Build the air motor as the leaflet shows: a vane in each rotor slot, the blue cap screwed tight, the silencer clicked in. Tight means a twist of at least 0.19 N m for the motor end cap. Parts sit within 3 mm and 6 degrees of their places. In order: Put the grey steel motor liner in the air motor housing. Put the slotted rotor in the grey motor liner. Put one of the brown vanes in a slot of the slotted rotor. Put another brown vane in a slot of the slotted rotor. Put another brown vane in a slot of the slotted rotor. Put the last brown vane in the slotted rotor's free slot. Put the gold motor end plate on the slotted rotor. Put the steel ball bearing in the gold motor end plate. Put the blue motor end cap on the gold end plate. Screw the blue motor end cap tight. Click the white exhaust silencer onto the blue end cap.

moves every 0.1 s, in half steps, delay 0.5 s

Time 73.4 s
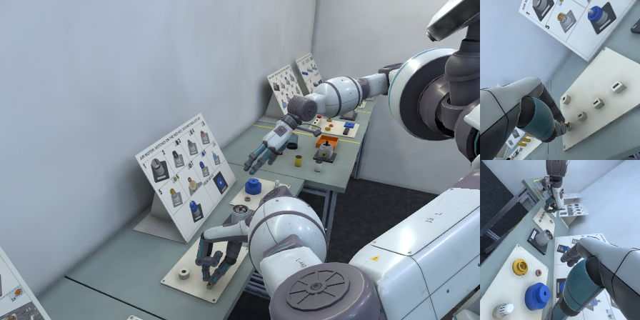C526 R524644531457590509445482419119t521486652i530630654m506630654e659580598 L486664414471588463594518469000t521451653i525432655m509446583e527586314

L524464563508554486500
L524472563510554488500e509468484
L522478562508554492500e506468487
L523482560510556494500e506476493
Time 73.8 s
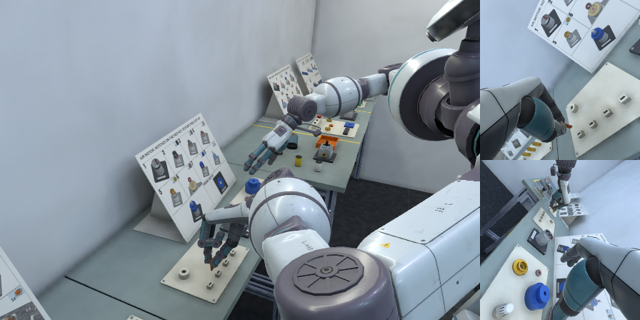C526 R524644531457590509445482419119t521486652i530630654m506630654e659580598 L487651418471590468590515459000t521451653i525432655m509446580e527578312

L523486560509556496500e501476498
L523492560509556498500e496478507
L522494562508556500500e489472516
L522496562508554502500e484466527
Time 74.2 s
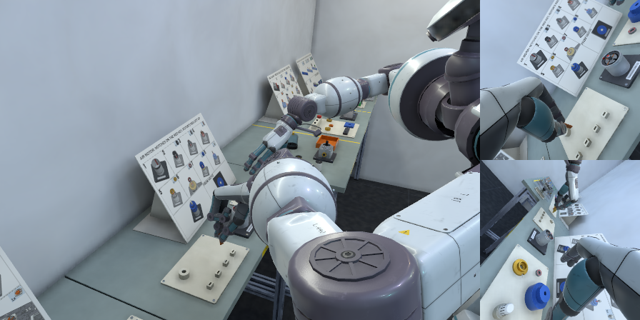C526 R524644531457590509445482419119t521486652i530630654m506630654e659580598 L492643431469594483570510430000t521451653i525432655m509445579e528570308

L524502563507554504500e478458535
L522502562508556508500e474444547
L522506562507556510500e470428562
L522508562507554512500e468408584
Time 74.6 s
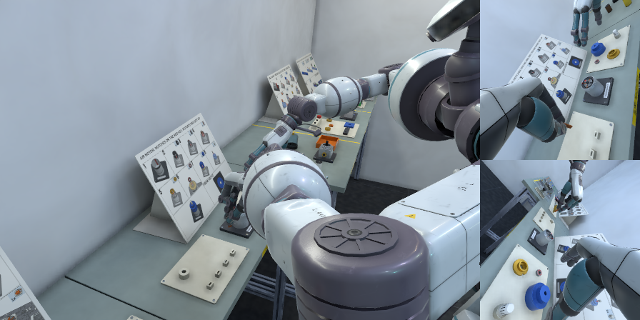C526 R524644531457590510445482419119t521486652i530630654m506630654e659580598 L497640445468595500537513408000t521451653i525432655m509445579e528564309

L522512562506552514500
L519516557506546514500
L516522548504540514500
L511524534503528511500
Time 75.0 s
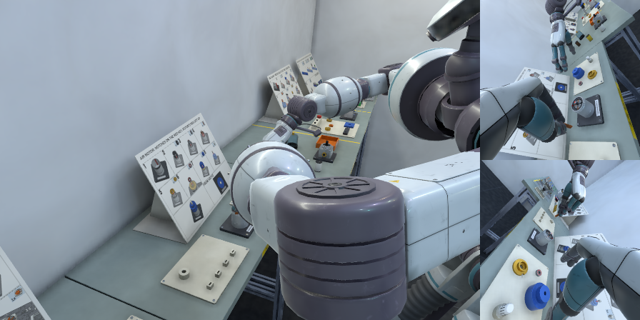C526 R524644531457590510445482419119t521486652i530630654m506630654e659580598 L502639459467593517498517402000t521451653i525432655m509445579e523555316

L507526519500516506500
L505524505499508502500
L502510501
hold
